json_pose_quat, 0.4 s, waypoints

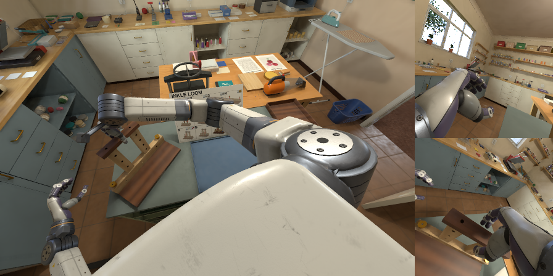R 588 47 1134, 0 0 -100, 92 40 0, 51, tips 15 14 124, 24 80 125, 6 80 125, -10 41 60, -22 41 54. L 581 290 1006, 68 -67 -31, -70 -46 -55, 46, tips 15 -16 124, 20 -77 125, 4 -77 125, -13 -78 121, -28 -80 109. Base. Camera 107 -43 1611, 45 -34 -83, -61 -79 0
{"right": {"position": [0.588, 0.047, 1.134], "rotation": [0.001, 0.549, 0.836, 0.002], "gripper": 0.051, "thumb": [0.015, 0.014, 0.124], "index": [0.024, 0.080, 0.125], "middle": [0.006, 0.080, 0.125], "ring": [-0.010, 0.041, 0.060], "little": [-0.022, 0.041, 0.054]}, "left": {"position": [0.581, 0.290, 1.006], "rotation": [0.049, 0.621, -0.519, 0.586], "gripper": 0.046, "thumb": [0.015, -0.016, 0.124], "index": [0.020, -0.077, 0.125], "middle": [0.004, -0.077, 0.125], "ring": [-0.013, -0.078, 0.121], "little": [-0.028, -0.080, 0.109]}, "base": [0.000, 0.000, 0.000]}

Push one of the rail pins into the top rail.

{"right": {"position": [0.588, 0.047, 1.147], "gripper": 0.050, "index": [0.024, 0.079, 0.125], "ring": [-0.010, 0.040, 0.065], "little": [-0.022, 0.040, 0.058]}, "left": {"middle": [0.004, -0.078, 0.125], "ring": [-0.013, -0.077, 0.121], "little": [-0.028, -0.080, 0.110]}}
